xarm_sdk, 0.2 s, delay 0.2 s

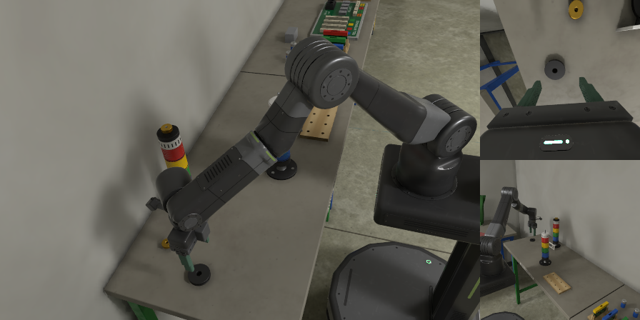R 564 398 89, -2 1 -100, -3 -100 -1, 76. Base. Camera 200 856 911, 31 -66 -69, -94 -34 -10
arm.set_servo_cartesian([564.0, 397.9, 89.2, -179.4, 1.4, -1.5])
arm.set_gripper_position(588)
base.move(0.0, 0.0, 0.0)

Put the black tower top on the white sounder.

arm.set_servo_cartesian([569.1, 411.8, 52.6, -180.1, 0.0, 0.0])
base.move(0.1, 0.1, 0.0)
